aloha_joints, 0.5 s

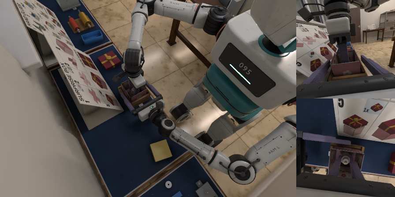R joints 86 57 -91 108 -93 86 -129, 438 -270 50, 0 0 -100, 0 -100 0, 32. L joints 57 7 -83 77 128 -22 107, 438 -262 81, 1 -98 -21, -100 -1 0, 124. Torso joints 266. Camera 640 96 806, -28 -35 -89, -84 55 5
[0.995, 0.130, -1.445, 1.337, 2.228, -0.380, 1.864, 0.97, 1.508, 0.999, -1.594, 1.889, -1.626, 1.505, -2.252, 0.25, 0.266]

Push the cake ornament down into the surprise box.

[0.987, 0.202, -1.432, 1.400, 2.228, -0.395, 1.864, 1.00, 1.493, 0.993, -1.602, 1.882, -1.639, 1.493, -2.253, 0.00, 0.266]
